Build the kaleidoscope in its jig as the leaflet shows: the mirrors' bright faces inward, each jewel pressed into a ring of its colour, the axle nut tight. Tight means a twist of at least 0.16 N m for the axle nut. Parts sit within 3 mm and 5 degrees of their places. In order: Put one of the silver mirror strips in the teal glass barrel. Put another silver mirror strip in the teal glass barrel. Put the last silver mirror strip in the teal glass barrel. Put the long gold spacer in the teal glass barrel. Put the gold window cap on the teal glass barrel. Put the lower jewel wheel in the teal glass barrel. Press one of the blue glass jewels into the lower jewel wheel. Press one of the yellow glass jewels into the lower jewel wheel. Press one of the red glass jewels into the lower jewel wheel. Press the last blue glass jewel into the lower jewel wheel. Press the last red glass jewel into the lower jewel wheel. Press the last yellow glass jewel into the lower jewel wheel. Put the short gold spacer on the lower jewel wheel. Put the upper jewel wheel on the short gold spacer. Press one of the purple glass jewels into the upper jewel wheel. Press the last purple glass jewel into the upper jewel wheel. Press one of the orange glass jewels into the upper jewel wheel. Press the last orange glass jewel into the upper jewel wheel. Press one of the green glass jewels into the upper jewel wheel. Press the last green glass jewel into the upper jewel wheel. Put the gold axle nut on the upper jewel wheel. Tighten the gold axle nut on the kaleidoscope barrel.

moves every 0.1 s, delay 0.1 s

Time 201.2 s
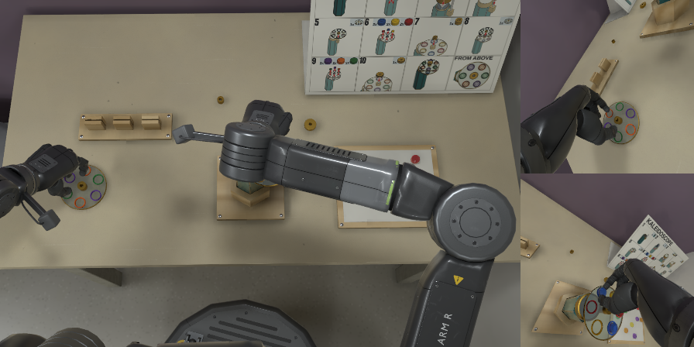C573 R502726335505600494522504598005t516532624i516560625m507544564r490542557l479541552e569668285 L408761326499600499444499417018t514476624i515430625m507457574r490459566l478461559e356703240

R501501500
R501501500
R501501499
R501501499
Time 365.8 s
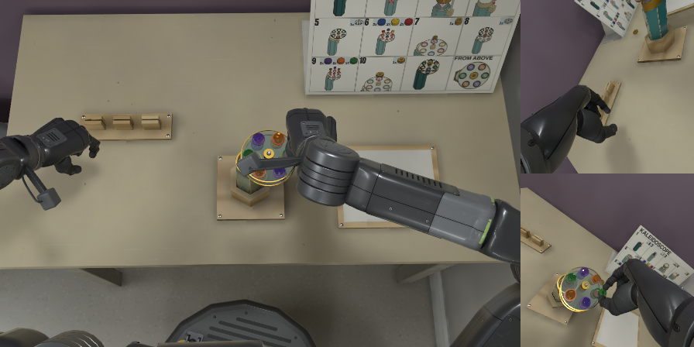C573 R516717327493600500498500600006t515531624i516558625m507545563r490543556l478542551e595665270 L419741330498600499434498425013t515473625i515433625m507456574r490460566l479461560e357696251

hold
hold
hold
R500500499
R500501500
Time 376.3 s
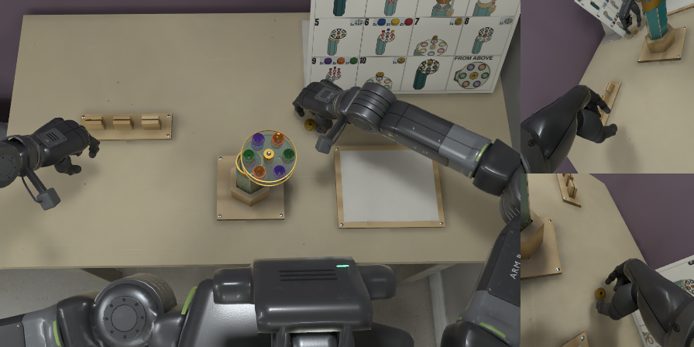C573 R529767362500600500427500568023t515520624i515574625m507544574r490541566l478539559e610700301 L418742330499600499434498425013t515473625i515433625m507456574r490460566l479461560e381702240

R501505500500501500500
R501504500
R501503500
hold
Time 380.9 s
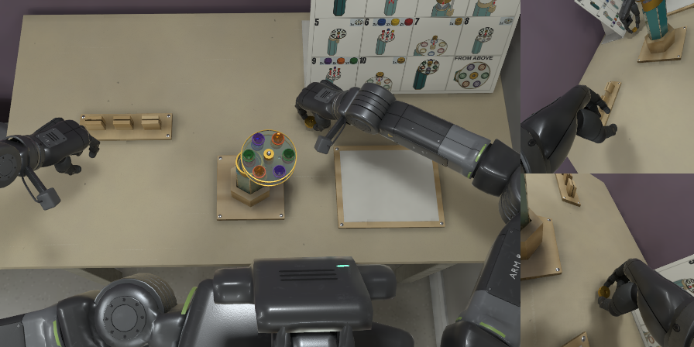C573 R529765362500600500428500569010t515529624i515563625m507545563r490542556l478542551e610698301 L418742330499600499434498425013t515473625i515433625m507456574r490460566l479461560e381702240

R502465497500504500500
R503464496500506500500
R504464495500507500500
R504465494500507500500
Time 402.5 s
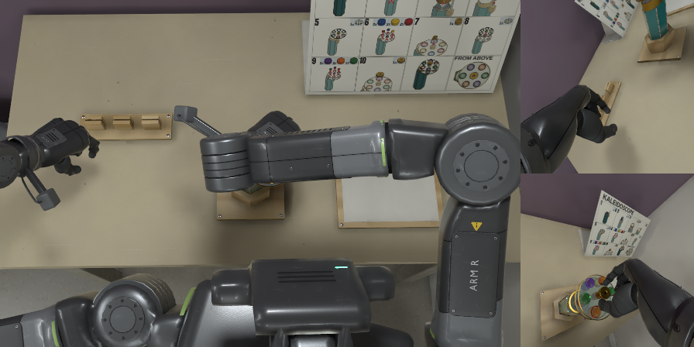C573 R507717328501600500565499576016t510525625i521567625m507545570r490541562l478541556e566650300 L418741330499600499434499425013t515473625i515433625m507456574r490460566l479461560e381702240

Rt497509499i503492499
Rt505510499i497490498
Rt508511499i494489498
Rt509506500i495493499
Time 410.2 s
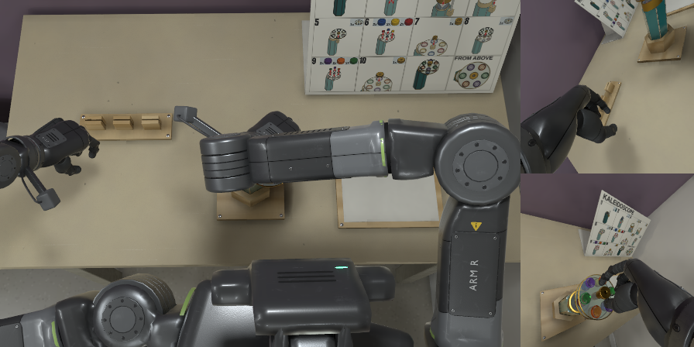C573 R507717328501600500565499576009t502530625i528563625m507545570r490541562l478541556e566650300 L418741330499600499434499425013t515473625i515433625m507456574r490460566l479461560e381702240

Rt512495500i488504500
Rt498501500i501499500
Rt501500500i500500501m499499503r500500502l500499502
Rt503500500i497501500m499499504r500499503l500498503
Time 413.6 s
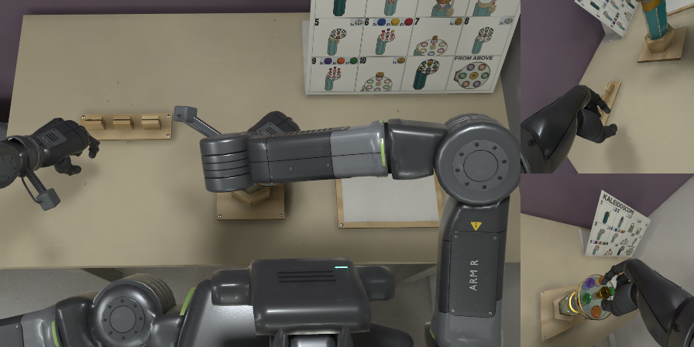C573 R507717328501600500565499576012t504529625i526567626m506544567r490541560l479541554e566650300 L418741330499600499434499425013t515473625i515433625m507456574r490460566l479461560e381702240

Rt505511499i497490498r500500501
Rt510512499i494489497m500500501
Rt511507500i495492498l500500501
Rt510506500i495493498
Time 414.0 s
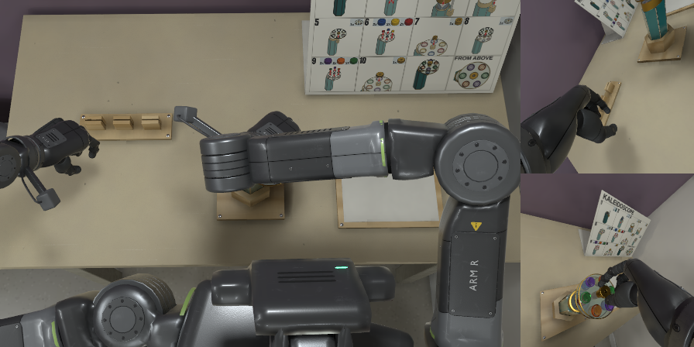C573 R507717328501600500565499576000t501537624i529558625m506544568r490541561l479541555e566650300 L418741330499600499434499425013t515473625i515433625m507456574r490460566l479461560e381702240

Rt510506499i495493497
Rt511507498i495493497r500500501
Rt512508497i494493496m500500501
Rt512509497i494493497
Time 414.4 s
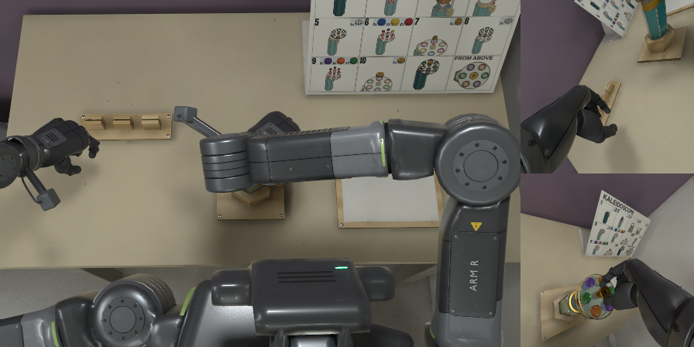C573 R507717328501600500565499576004t504534625i525560626m506544569r490541561l479541556e566650300 L418741330499600499434499425013t515473625i515433625m507456574r490460566l479461560e381702240

Rt512510497i494492497
Rt511511496i495491497
hold
Rt504500499i497502500
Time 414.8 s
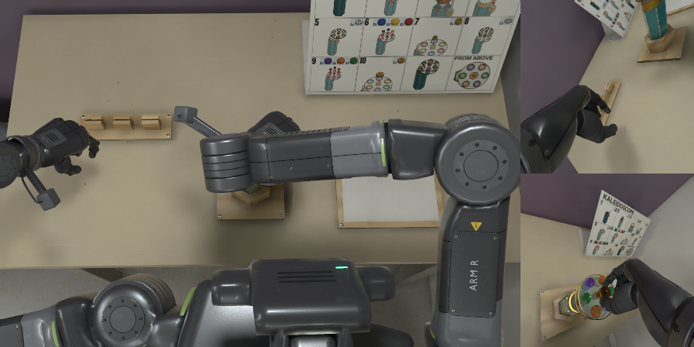C573 R507717328501600500565499576009t512530625i518563626m506544570r490541562l479541556e566650300 L418741330499600499434499425013t515473625i515433625m507456574r490460566l479461560e381702240

Rt502497500i499504500
Rt501496500i499505500
Rt497498500i502504500
Rt490500500i508501500
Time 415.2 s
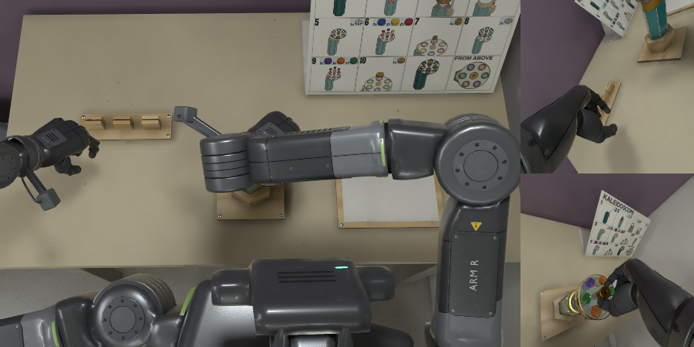C573 R507717328501600500565499576014t516527625i515568626m506544570r490541562l479541556e566650300 L418741330499600499434499425013t515473625i515433625m507456574r490460566l479461560e381702240

Rt485505500i514496500
Rt485508500i514493500
Rt493509500i508492500
Rt502510500i500490499
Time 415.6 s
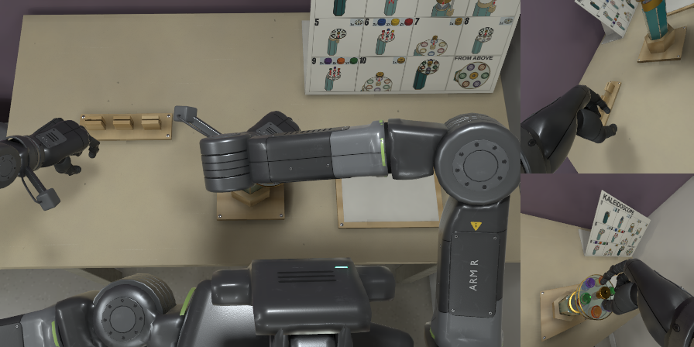C573 R507717328501600500565499576010t501530625i528565626m506544570r490541562l479541556e566650300 L418741330499600499434499425013t515473625i515433625m507456574r490460566l479461560e381702240

Rt508512499i494488498
Rt509512499i493489497
Rt510507499i495493497
Ri495494497
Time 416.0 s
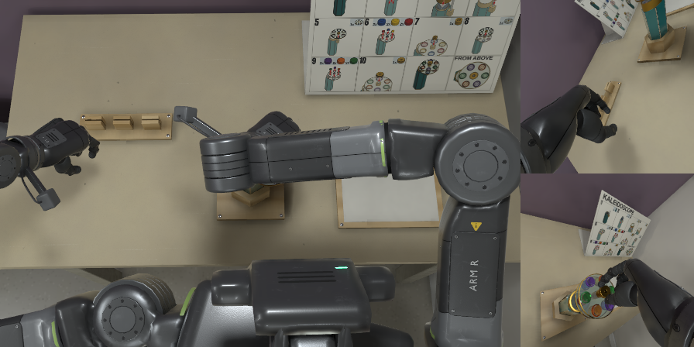C573 R506717328501600500565499576000t501537625i528558626m506544570r490541562l479541556e566650300 L418741330499600499434499425013t515473625i515433625m507456574r490460566l479461560e381702240

Rt511506498i495494497
Rt512507498i494494497
Rt512508497i494493497
Rt512509497i494492497
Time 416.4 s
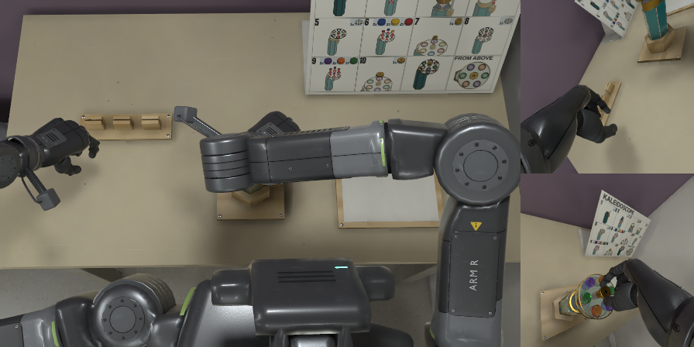C573 R507717328501600500565499576005t506532625i523562626m506544570r490541562l479541556e566650300 L418741330499600499434499425013t515473625i515433625m507456574r490460566l479461560e381702240

Rt511511496i495491497
hold
Rt507513496i498490497
Rt503499500i498503500
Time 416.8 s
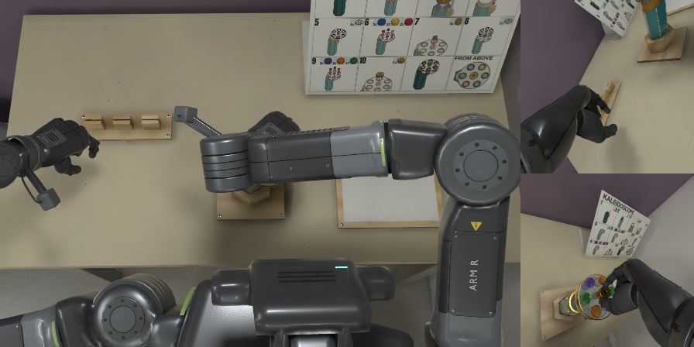C573 R507717328501600500565499576009t513530625i517564626m506544570r490541562l479541556e566650300 L418741330499600499434499425013t515473625i515433625m507456574r490460566l479461560e381702240

Rt502496500i499506500
Rt499496500
Rt493498500i506503500
Rt486503500i512498500
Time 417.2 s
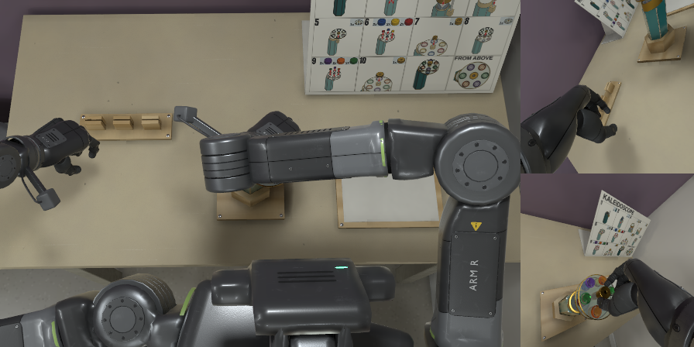C573 R507717328501600500565499576015t516527625i515568626m506544570r490541562l479541556e566650300 L418741330499600499434499425013t515473625i515433625m507456574r490460566l479461560e381702240

Rt484507500i515493500
Rt489509500i510492500
Rt498510499i502491499
Rt507511499i496489498
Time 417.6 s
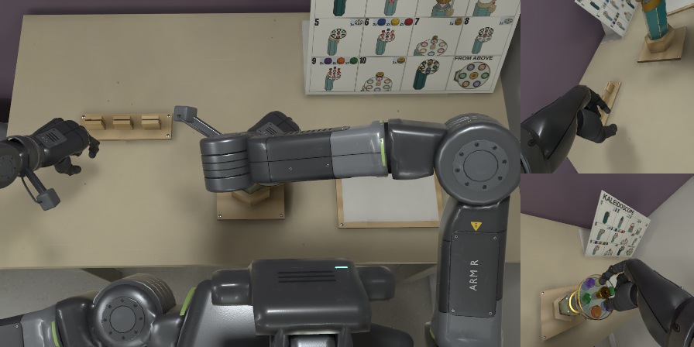C573 R507717328501600500565499576006t499533625i531562626m506544570r490541562l479541556e566650300 L418741330499600499434499425013t515473625i515433625m507456574r490460566l479461560e381702240

Rt510512499i494488497
Rt510507500i495493498
Rt510506499
Rt511506499i495494498
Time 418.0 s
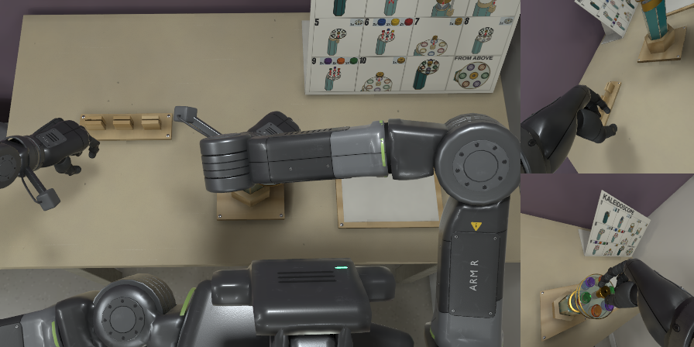C573 R507717328501600500565499576000t501537625i528558626m506544570r490541562l479541556e566650300 L418741330499600499434499425013t515473625i515433625m507456574r490460566l479461560e381702240

Rt511507498i494494497
Rt512508498i494493497
Rt512509497i494493497
Rt511510497i494492497
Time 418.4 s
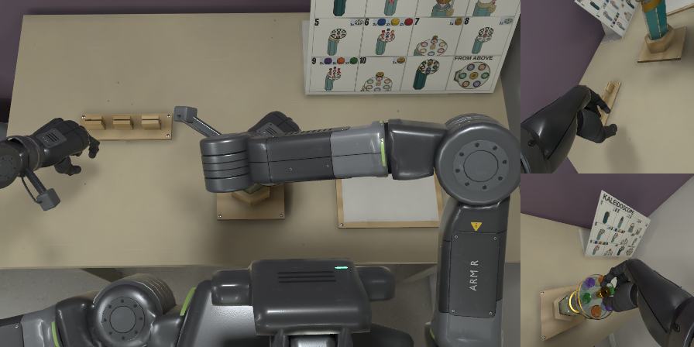C573 R507717328501600500565499576005t506532625i523562626m506544570r490541562l479541556e566650300 L418741330499600499434499425013t515473625i515433625m507456574r490460566l479461560e381702240

Rt510511496
Rt509512496
Rt503500499i498502500
Rt502496500i499505500
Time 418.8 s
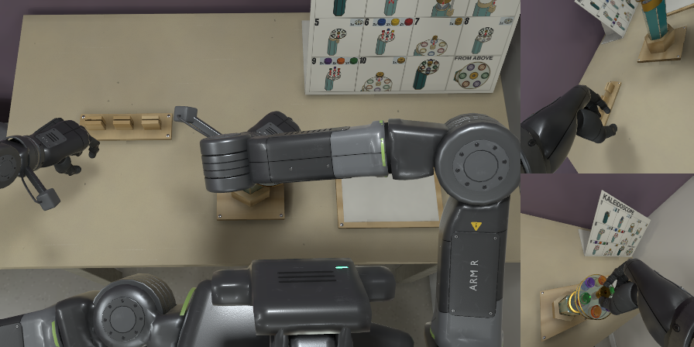C573 R507717328501600500565499576009t514530625i516564626m506544570r490541562l479541556e566650300 L418741330499600499434499425013t515473625i515433625m507456574r490460566l479461560e381702240

Ri499505500
Rt496497500i503503500
R502500500t489501500i510500500
Rt484505500i514495500
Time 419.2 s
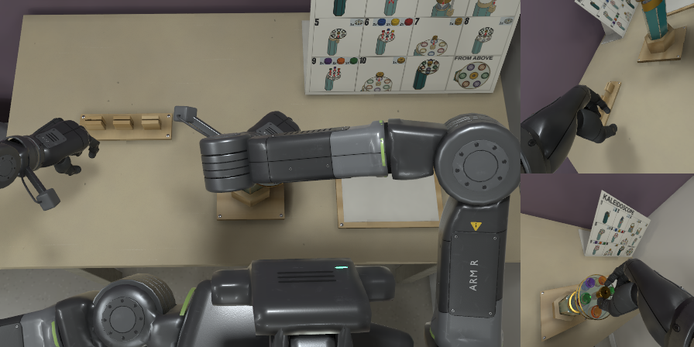C573 R507717328501600500565499576015t515526625i515569626m506544570r490541562l479541556e566650300 L418741330499600499434499425013t515473625i515433625m507456574r490460566l479461560e381702240

Rt486508500i513493500
Rt494509499i506492499
Rt503511499i498490498
Rt509512499i494488497
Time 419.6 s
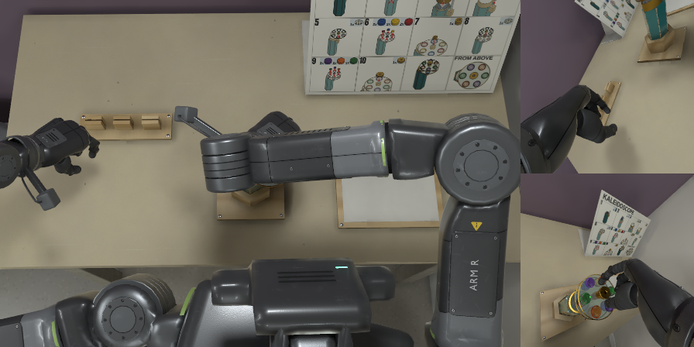C573 R507717328501600500565499576003t499534625i531561625m506544570r490541562l479541556e567650300 L418741330499600499434499425013t515473625i515433625m507456574r490460566l479461560e381702240

Rt511508500i494492498
Rt510506500
Rt511506499
Rt511507498i495493497
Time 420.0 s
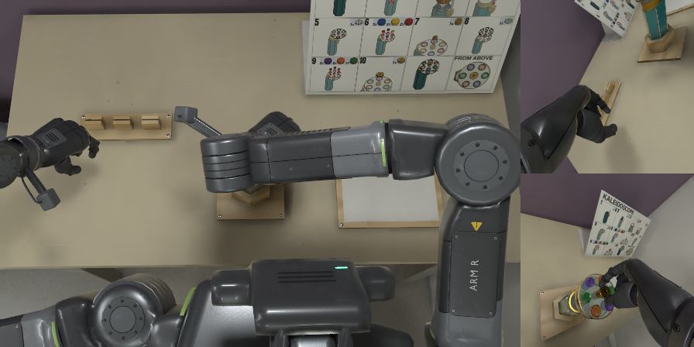C573 R507717328501600500565499576001t502535625i527559626m506544570r490541562l479541556e567650300 L418741330499600499434499425013t515473625i515433625m507456574r490460566l479461560e381702240

Rt511508497i494494497
Rt511509497i493493497
Rt512510497i494492497
Rt511511497i495491497
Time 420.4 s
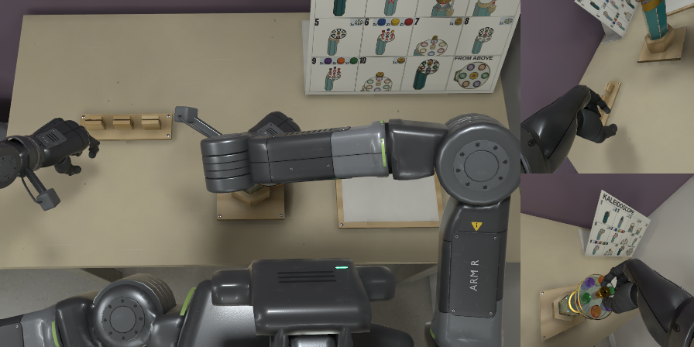C573 R507717328501600500565499576007t507532625i522562626m506544570r490541562l479541556e567650300 L418741330499600499434499425013t515473625i515433625m507456574r490460566l479461560e381702240

Rt510512496
Rt505501499i497502500
Rt503498499i499504500
Rt502496500i499506500
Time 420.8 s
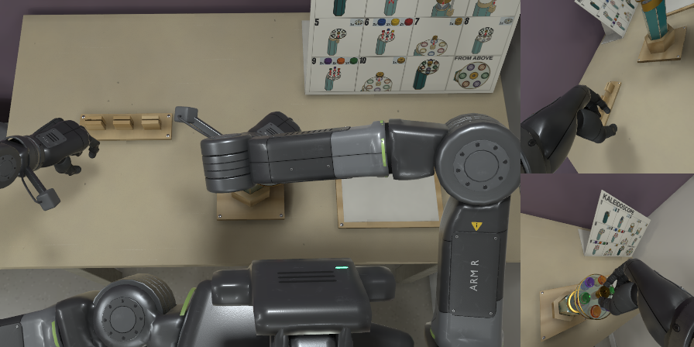C573 R507717328501600500565499576011t515529625i515565626m506544570r490541562l479541556e567650300 L418741330499600499434499425013t515473625i515433625m507456574r490460566l479461560e381702240

Rt498497500i501504500
Rt492500500i507501500
Rt486504500i513496500
Rt485508500i515493500
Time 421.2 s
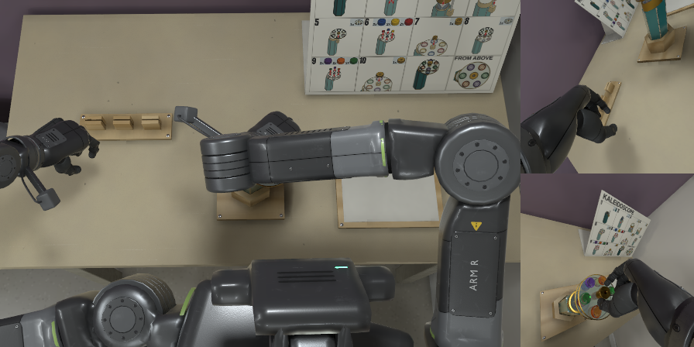C573 R507717328501600500565499576016t513526625i517569626m506544570r490541562l479541556e567650300 L418741330499600499434499425013t515473625i515433625m507456574r490460566l479461560e381702240

Rt491509500i509492500
Rt499510500i501491499
Rt507511499i495489498
Rt510512499i494489497
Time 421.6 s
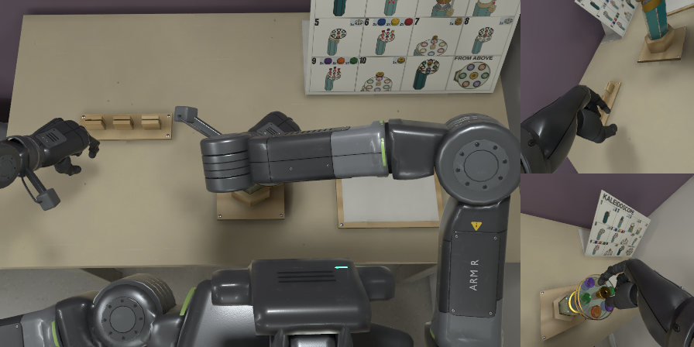C573 R507717328501600500565499576003t499534625i531561626m506544570r490541562l479541556e567650300 L418741330499600499434499425013t515473625i515433625m507456574r490460566l479461560e381702240

Rt510506500i495493498
Rt510506499i495493497
Rt511506499i494493497
Rt511507498i494493497
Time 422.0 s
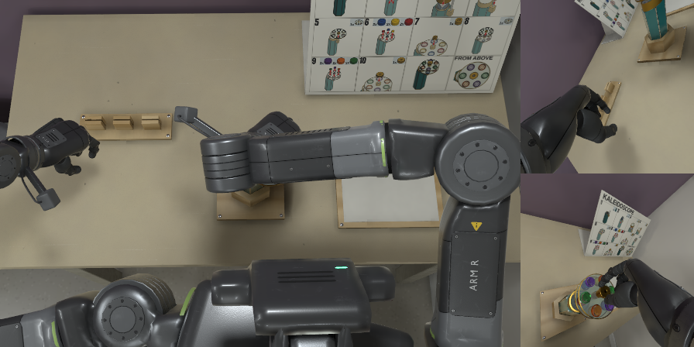C573 R507717328501600500565499576002t503535625i527559626m506544570r490541562l479541556e567650300 L418741330499600499434499425013t515473625i515433625m507456574r490460566l479461560e381702240

Rt512508497i494493497
Rt512509497i494492497
Rt511511497i494492497
Rt510512496
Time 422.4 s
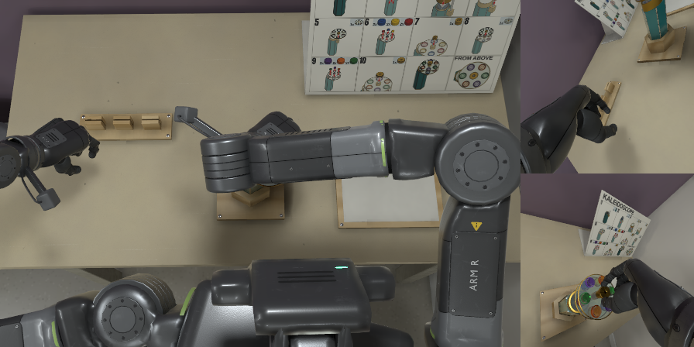C573 R507717328501600500565499576007t509531625i521562626m506544570r490541562l479541556e567650300 L418741330499600499434499425013t515473625i515433625m507456574r490460566l479461560e381702240

hold
Rt503499499i498503500
Rt502496500i499505500
Rt500496500i499505500
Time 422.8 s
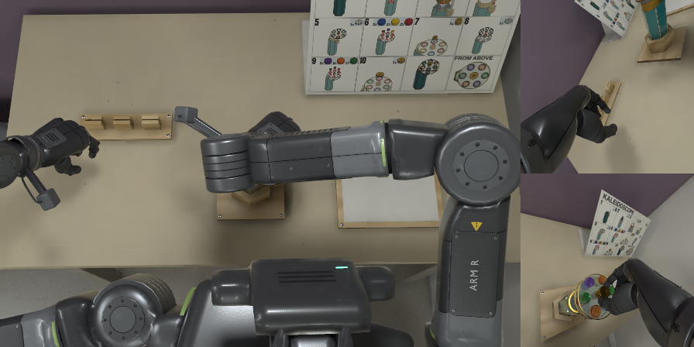C573 R507717328501600500565499576010t515530625i516564626m506544570r490541562l479541556e567650300 L418741330499600499434499425013t515473625i515433625m507456574r490460566l479461560e381702240

Rt495498500i505503500
Rt488502500i511499500
R501500500t484506500i514494500
Rt487509500i511492500
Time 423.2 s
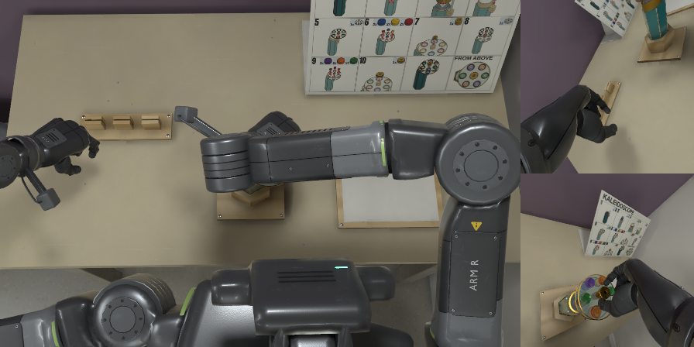C573 R507717328501600500565499576015t511526625i520569626m506544570r490541562l479541556e567650300 L418741330499600499434499425013t515473625i515433625m507456574r490460566l479461560e381702240

Rt496509499i504492499
Rt505511499i497490498
Rt510512499i494489497
Rt510507500i495492498
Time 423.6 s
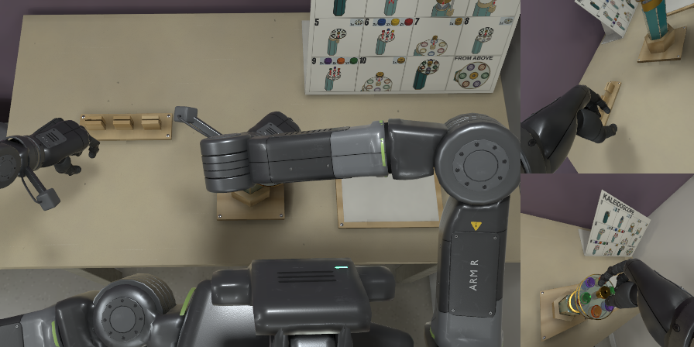C573 R507717328501600500565499576001t500536624i529559625m506544570r490541562l479541556e566650300 L418741330499600499434499425013t515473625i515433625m507456574r490460566l479461560e381702240

Rt510506500
Rt510506499i495493497
Rt511506498i495493497
Rt511507497i493493497
